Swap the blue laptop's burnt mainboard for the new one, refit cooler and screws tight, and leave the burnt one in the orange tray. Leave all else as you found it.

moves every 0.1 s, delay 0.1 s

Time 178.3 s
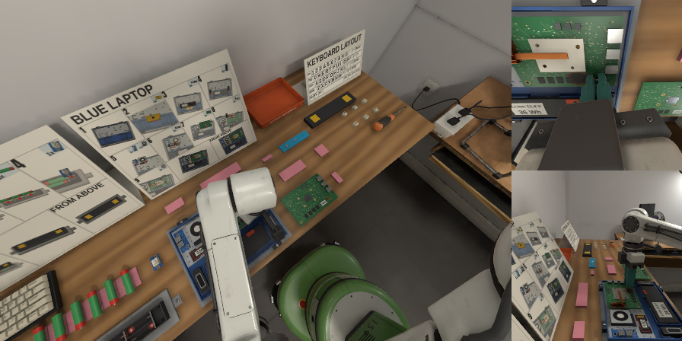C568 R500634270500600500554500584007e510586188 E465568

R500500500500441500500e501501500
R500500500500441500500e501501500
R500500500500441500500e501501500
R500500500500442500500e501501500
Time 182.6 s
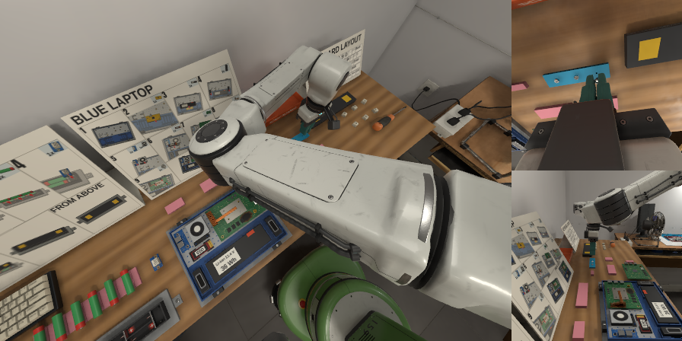C568 R545633343500600500582500558007e487566285 E465568

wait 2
R500504499
R500509499
R500511500
R500510500
R500508500
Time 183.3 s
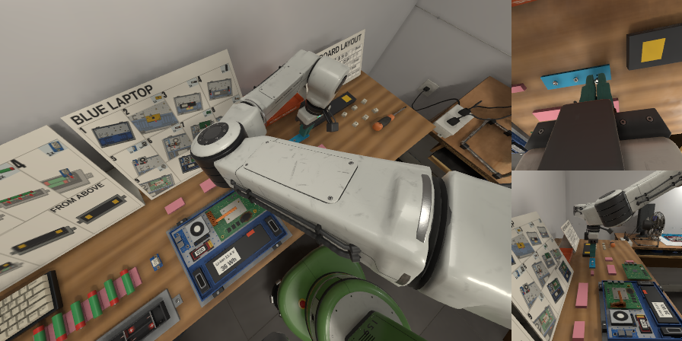C568 R545637343500600500582500558007e487568284 E465568

R500505500
R500502500
hold
hold
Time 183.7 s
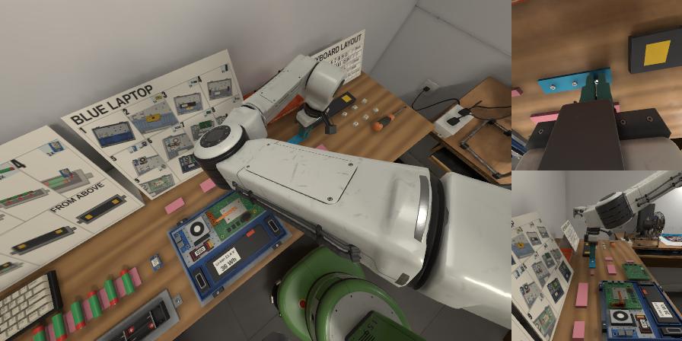C568 R545639343500600500582500558007e488569284 E465568

R500502500
R500504500
hold
hold
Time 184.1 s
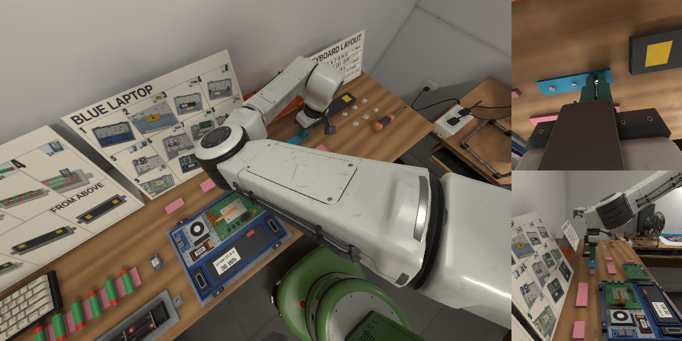C568 R545640343500600500582500557007e488569284 E465568

hold
R500500500500500500514
R500500500500500500506
hold
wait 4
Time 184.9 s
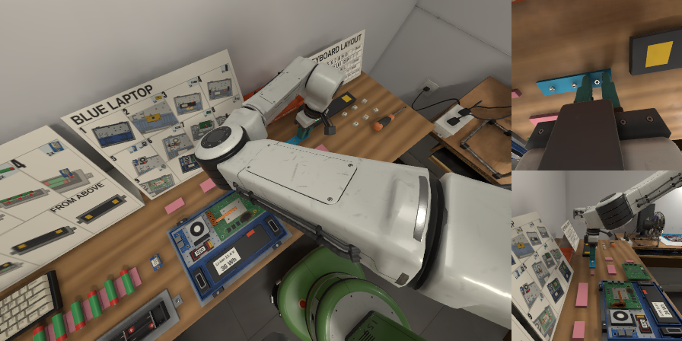C568 R545640343500600500582500557021e488570284 E465568

hold
hold
hold
R500492499500500500540
